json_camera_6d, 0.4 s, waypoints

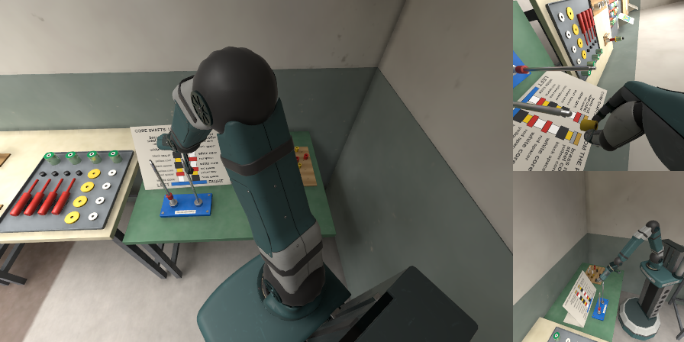R -270 -88 812, 12 -3 99, -98 -13 11, 6, tips 15 31 124, 16 60 125, 6 44 67. Base. Head -36 52. Camera 1645, 0 -62 -78
{"arm": {"position": [-0.270, -0.088, 0.812], "rotation": [-0.130, 0.991, 0.042, -0.984, -0.134, 0.113], "gripper": 0.006, "thumb": [0.015, 0.031, 0.124], "index": [0.016, 0.060, 0.125], "middle": [0.006, 0.044, 0.067]}, "base": [0.000, 0.000, 0.000], "head": [-0.621, 0.902]}

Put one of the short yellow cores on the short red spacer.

{"arm": {"position": [-0.363, -0.057, 0.771], "rotation": [-0.005, 1.000, 0.029, -1.000, -0.005, 0.009], "gripper": 0.000, "thumb": [0.016, 0.037, 0.123], "index": [0.017, 0.054, 0.124], "middle": [0.006, 0.044, 0.066]}, "base": [0.000, 0.000, 0.000], "head": [-0.620, 0.902]}
